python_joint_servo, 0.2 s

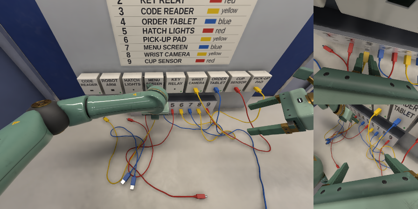R joints -43 79 64 130 132 -79 -5, 392 -324 212, 35 54 -77, 83 -55 0, 108. L joints 85 10 -89 91 77 -101 113, 557 -17 64, 49 -2 -87, -3 -100 0, 16. Torso joints 281. Base. Head -3 44. Camera 171 -5 500, 72 -4 -70, -5 -100 0
right.servo_j([-0.745, 1.376, 1.110, 2.268, 2.299, -1.373, -0.089])
right.gripper.move(0.108)
left.servo_j([1.482, 0.174, -1.557, 1.592, 1.348, -1.756, 1.965])
left.gripper.move(0.016)
torso.move(0.281)
base.move(0.000, 0.000, 0.000)
head.move(-0.053, 0.769)

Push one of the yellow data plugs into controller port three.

left.servo_j([1.481, 0.177, -1.557, 1.593, 1.345, -1.754, 1.963])
left.gripper.move(0.000)
